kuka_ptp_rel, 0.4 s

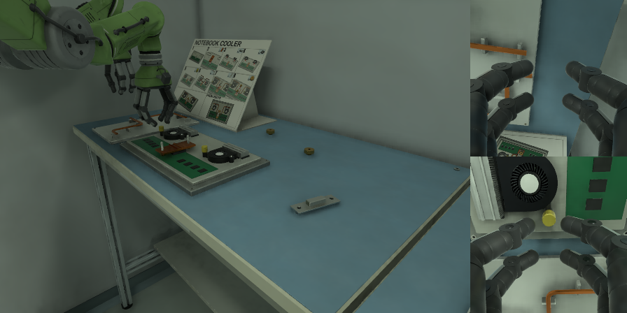R joints -35 3 40 59 134 128 -11, 456 67 54, 0 0 -100, -100 0 0, 23, tips 18 -19 146, 18 19 146, -18 19 146, -18 -18 146. L joints 17 -4 37 85 108 161 8, 459 317 108, 0 0 -100, -12 99 0, 29, tips 18 23 146, 18 -22 147, -18 -23 146, -18 23 146. Torso joints 824. Base. Camera 89 -707 283, 59 70 -39, 76 -65 -1

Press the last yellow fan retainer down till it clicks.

R: GRIP(14.5)
R: SET_thumb({thumb_x 0.1, thumb_y 2.9, thumb_z 0.0})
R: SET_index({index_x 0.0, index_y -5.1, index_z 0.0})
R: SET_middle({middle_x 0.0, middle_y -4.2, middle_z 0.3})
R: SET_ring({ring_x 0.0, ring_y 3.7, ring_z 0.0})
